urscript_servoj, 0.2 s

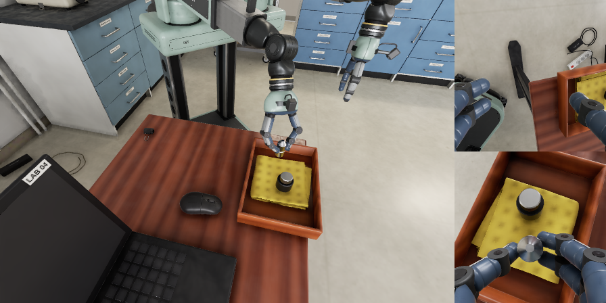R joints -4 83 112 -16 -56 122, 691 -183 108, 47 -20 -86, -38 -92 1, 16, tips 0 -18 145, 12 15 146, -12 15 146. L joints -4 94 163 11 -84 129, 666 81 182, 14 -20 -97, 56 -79 24, 84, tips 0 51 145, 12 -50 147, -12 -50 147. Torso joints 624. Camera 967 -532 532, -58 37 -73, 52 85 1
servoj([-0.0692, 1.4475, 0.112, -0.2843, -0.9821, 2.1349]) # right
rq_move(222) # right
set_thumb([0.000, -0.018, 0.145]) # right
set_index([0.012, 0.015, 0.146]) # right
set_middle([-0.012, 0.015, 0.146]) # right
servoj([-0.0709, 1.6320, 0.163, 0.1892, -1.4747, 2.2517]) # left
rq_move(85) # left
set_thumb([0.000, 0.051, 0.145]) # left
set_index([0.012, -0.050, 0.147]) # left
set_middle([-0.012, -0.050, 0.147]) # left
set_torso([0.624])

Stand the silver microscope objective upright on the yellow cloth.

servoj([-0.1101, 1.3974, 0.130, -0.3103, -0.9362, 2.2025]) # right
rq_move(253) # right
set_thumb([0.000, -0.009, 0.141]) # right
set_index([0.012, 0.006, 0.143]) # right
set_middle([-0.012, 0.007, 0.143]) # right
set_index([0.012, -0.051, 0.147]) # left
set_middle([-0.012, -0.051, 0.147]) # left
